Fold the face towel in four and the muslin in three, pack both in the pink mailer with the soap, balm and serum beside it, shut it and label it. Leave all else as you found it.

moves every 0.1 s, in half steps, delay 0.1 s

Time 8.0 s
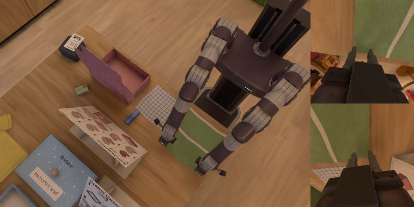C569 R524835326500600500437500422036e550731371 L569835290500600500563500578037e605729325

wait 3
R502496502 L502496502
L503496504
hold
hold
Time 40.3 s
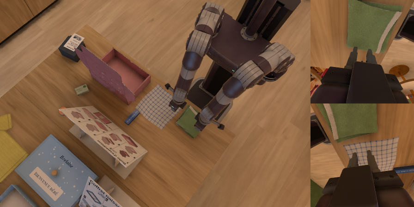C569 R536828375500600500436500423030e548705395 L569827348500600500564500577030e593706361

R500498502 B479440502
B481444502
B483450502
B485458501
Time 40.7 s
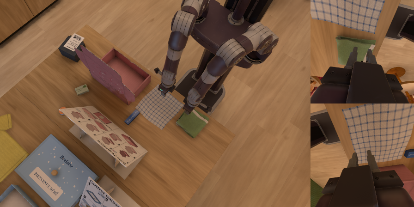C569 R524827395500600500436500423030e534705418 L557827368500600500563500577030e580706384

L504500497 B489468501
B493479501
B497490500
hold
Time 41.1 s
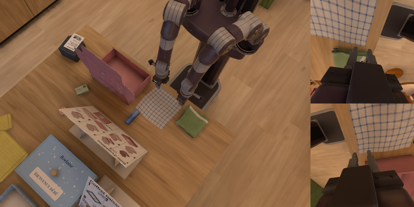C569 R516828409500600500436500423030e527705431 L549827381500600500563500578030e572706397

hold
hold
hold
hold
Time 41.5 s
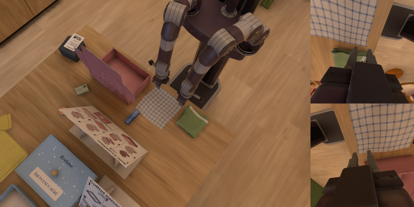C569 R517828408500600501436500423030e526705432 L549827381500600500563500578030e571706398

hold
hold
hold
R500508502 L496508503
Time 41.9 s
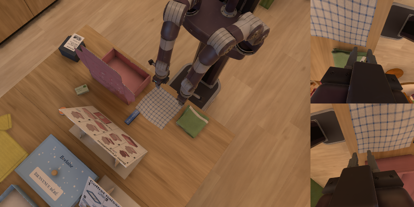C569 R516828408500600500436500423030e526705432 L549827381500600500563500577030e571706398

R496518503 L493518505
R494530503 L489530508
R494538501 L485540506
R496544501 L489546506
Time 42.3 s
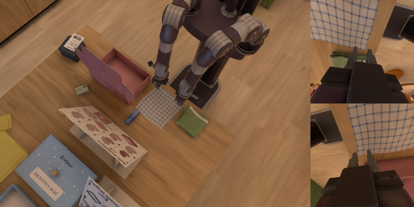C569 R516833408500600501436501423030e525709430 L547832382500600500563500577030e569710398

R498544500 L493544505
R500536502 L499536504
R503524504 L500524502
R502510502 L502512502
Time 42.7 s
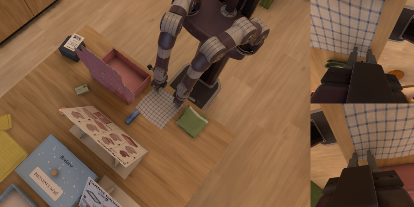C569 R515841408500600501436501423030e524717428 L545842382500600500563500577030e566718397

hold
hold
R500500502
R500500502500500500495 L502502502500500500495
R503500504 L505502503
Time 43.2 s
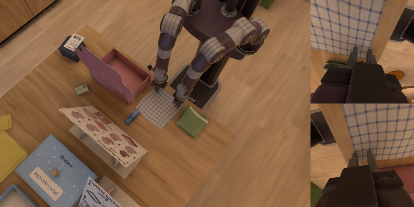C569 R515842408500600500436500423030e523718428 L545842382500600500563500577030e566720397

R505502505500500500490 L505502505500500500495
R505502505 L505502507
R507502507500500500495 L505500507500500500496
R507502507 L507500507
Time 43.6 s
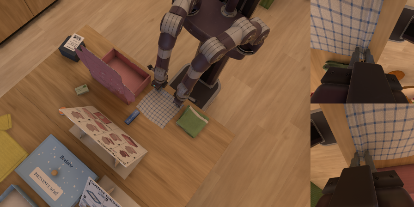C569 R515842409500600500436500423020e524718428 L546842383500600500563500577020e566719397

R505502505500500500495 L505500505500500500495
R505502505 L505502505
R505502505500500500497 L505502505500500500497
R505502507 L507502507
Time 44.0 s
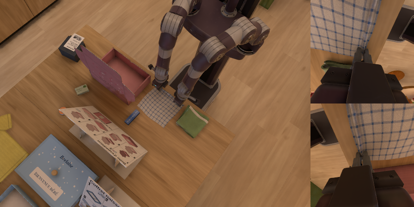C569 R516842409500600500436500423010e524718428 L546842384500600500563500577011e566719397

R505504507 L507502507500500500495
R505504507 L507502505
R507502507 L507502505
hold
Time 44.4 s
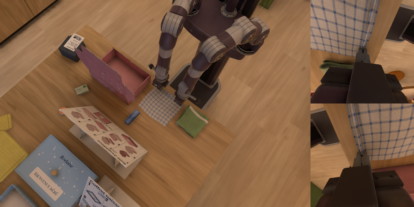C569 R517842410500600500436500423007e524718428 L547842385499600500563501577002e566719398

hold
hold
R505500507 L505498505
R508496511 L507494509
R511492517 L512490514
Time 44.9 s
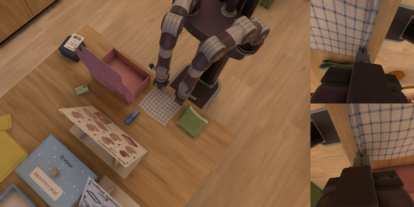C569 R518842411500600500436500423007e525717428 L547842385500600500563500577002e566719398

R513490520 L515488518
R515490520 L515490518
R513490516 L515490516
R503484508 L505484507
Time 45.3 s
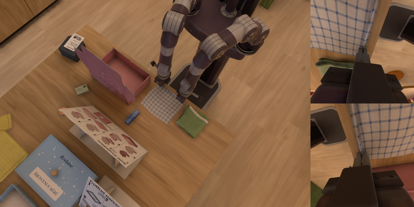C569 R520841414500600500436500423007e526715428 L550840388500600500563501577002e567716399

R496476499 L495478497
R488476490 L490478487
R485484484 L485484482
R482492478 L482492478
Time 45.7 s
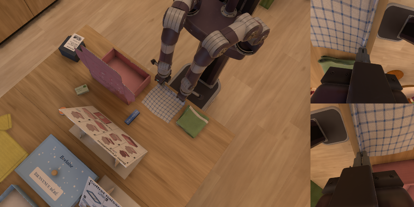C569 R520837415500600500436500423007e526711429 L550837388500600500563500577002e568713400

R481496481 L480496477
R481502481 L482504478
R483510482 L483510482
R486514486 L485514484
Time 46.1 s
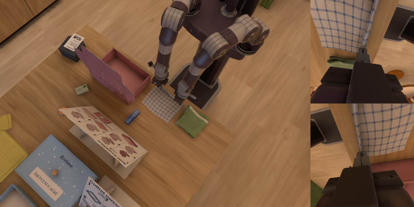C569 R515836409500600500436500423007e524712429 L545836383500600500563500577002e567714398

R490514489 L490514489
R495512493 L495514493
R497512496 L497510496
L498506498
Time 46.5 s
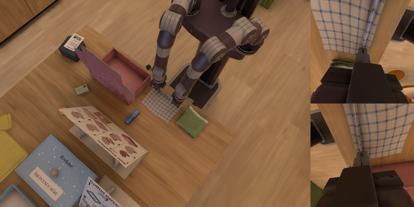C569 R513839407500600500436500423007e523716428 L543839380500600500563500577002e566718397

hold
hold
L502498502
L502498502500500500514
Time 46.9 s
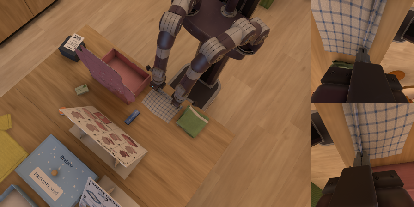C569 R513840406500600500436500423007e523717428 L542840380500600500563500577002e566719396

R500500500 L500500500500500500505
R497502496500500500506 L500502498500500500506
R495502493 L495502495
R493502491500500500510 L493500491500500500511
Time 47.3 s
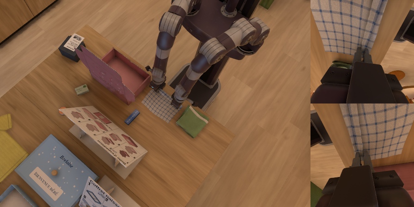C569 R512841406500600500436500423013e522718428 L542841380500600500563500577011e566720396

R488500486 L488498486
R483500480500500500503 L485498482500500500504
R482500476 L483498480
R484500476 L482498478
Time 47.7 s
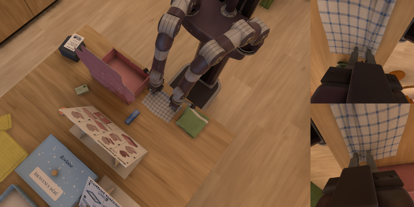C569 R509841402500600501436501423026e521720428 L539841376500600500563500577026e566721395

R482498478 L485498480
R483498480498500500503 L485498480500500500503
R482496478 L485498480
R485498480 L483498480
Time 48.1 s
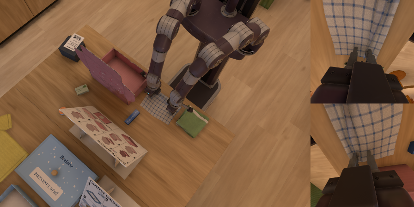C569 R505841397500600500436500423029e520723428 L535841371500600501563499577029e565724393

R484498478 L483498480
R482496478 L483498482
R483494480 L485494482
R485492484500500502504 L487492484498500502504
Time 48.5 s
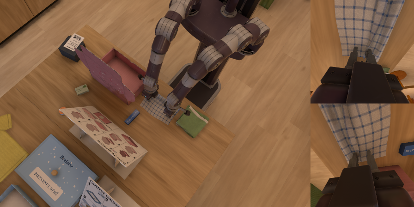C569 R502841392500600500436500423029e519725427 L531841367500600501563499577029e565727392

R490494489 L490494487
R493494493500500500497 L493496493500500500497
R495494497 L497496496
hold
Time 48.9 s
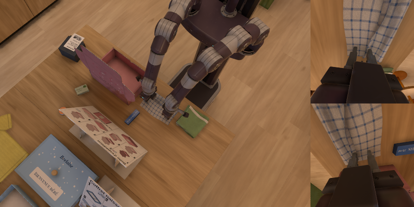C569 R499840389500600500436500423030e518727427 L529840364500600501563500577030e565729391

hold
hold
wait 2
R503492506500500500496
R507484509500500500488
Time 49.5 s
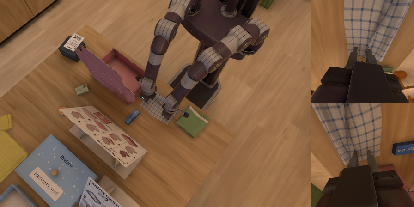C569 R499840390500600500436500423030e518727427 L529840364500600500563500577030e565729391

R515482516498500500500
R520488523498500502492
R522492527498500502500
R527496530498500502497
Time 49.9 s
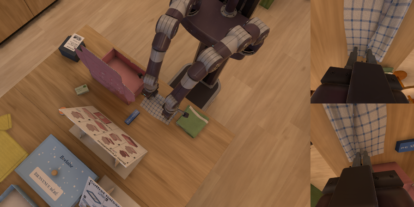C569 R502837393499600499436499423010e519722428 L529840364500600500563500577030e565729391

R527496530496500503500
R527500528
R522510523
R517518518
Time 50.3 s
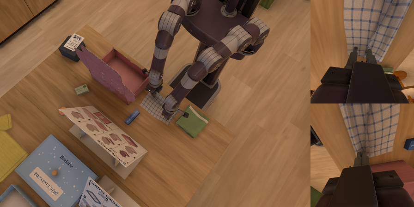C569 R508837399498600497436496423004e522717429 L529840364500600500563500577030e565729391

R510522511
R505518503500500500507
R498510498
R495502497500498500514
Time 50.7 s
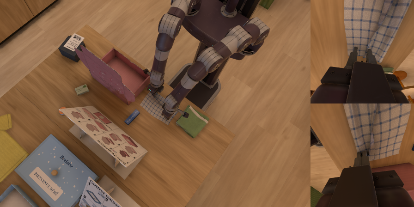C569 R509842400498600497436497423011e522720428 L529840364500600500563500577030e565729391

R495498495
R497498494500500500508
R497498494
R495498493500500500507
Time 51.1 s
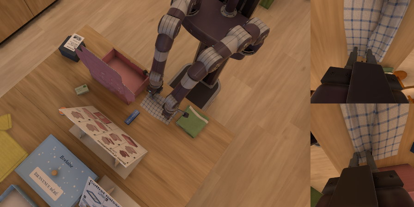C569 R508842399498600498437497423026e522721428 L529840364500600500563500577030e565729391

R493498495
R495498497498500500508
R495498495
R495498495500500500507
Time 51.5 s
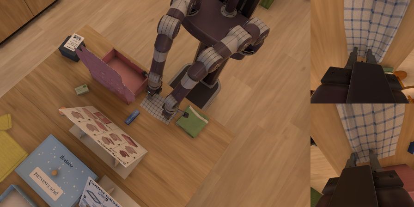C569 R507842398498600497437497423041e521722428 L529840364500600500563500577030e565729391

R495498495
R497498494500500502508
R497498494
R497498496
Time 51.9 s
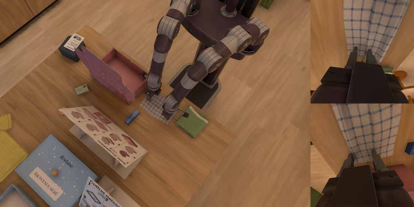C569 R506842396498600498437497423056e521723427 L529840364500600500563500577030e565729391

R498498498
hold
hold
hold
R500488500500500500497
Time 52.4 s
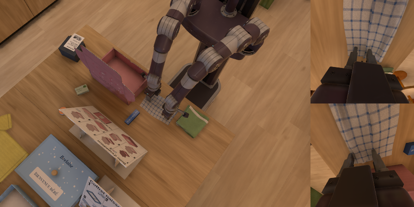C569 R505842395497600498437497423056e521723427 L529840364500600500563500577030e565729391

R497482496500500500490
R492484489502500498500
R485490482503500495490
R478496475503500495500 L502498500502500498500
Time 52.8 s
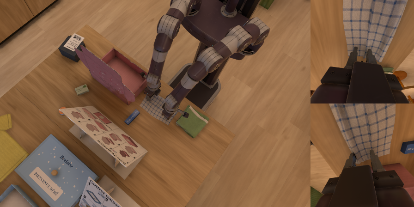C569 R504839394498600498437497422046e520722428 L529840364500600500563500577030e565729391

R475500471504500497494
R480502477504502497500 L502502502502500498500
R488506486504500497500 L500504502502500500500
R493512493 L500510502
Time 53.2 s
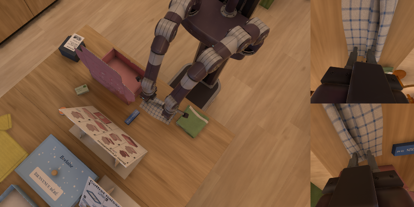C569 R500839389501600501437501423030e518728427 L529840364501600501563498577030e565730391

R497516496500500500505 L503512504500500500505
R502512502 L505508505
R505504503500500500505 L505502505500500500506
R505502507500500500500 L505502507
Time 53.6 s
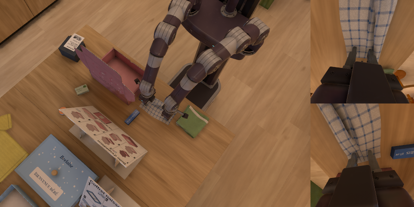C569 R498842387502600503437503423035e518732427 L529842364502600502563497577035e565731391

R505502509500500500506 L505502507502500500505
R507502509 L507502509
R507502507500500500505 L507502507500500498505
R507502509 L507502507
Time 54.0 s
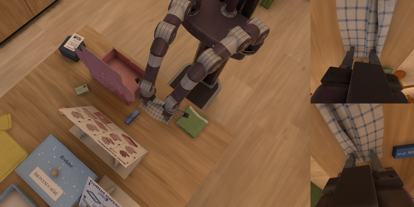C569 R499842388501600502437502423046e518731427 L530842365501600502563498577046e565731391

R505502507502500498505 L507502507502500500505
R505502507 L507502509
R505502507502500500497 L507502507
hold
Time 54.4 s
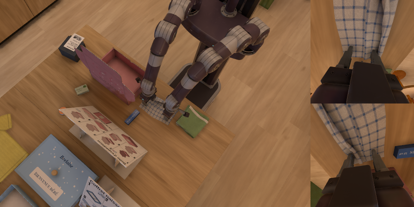C569 R500842389502600502437503423057e518730427 L531842366501600502563498577057e565730391

hold
R503502506
hold
hold
R503502504500500498505
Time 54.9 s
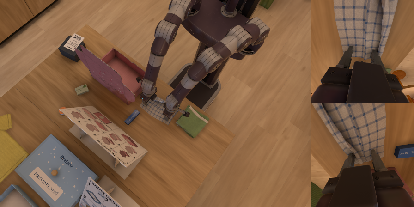C569 R500842389501600502437502423054e518730427 L531842366501600502563498577056e565730391

hold
R503502504502500500500
R503502504502500500497
hold
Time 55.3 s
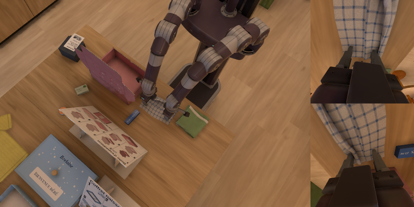C569 R500842389501600502437502423059e518730427 L531842366501600502563498577056e565730391

L505502505
R506502511 L509502509
R513502518 L512502514
R518502524 L515502518
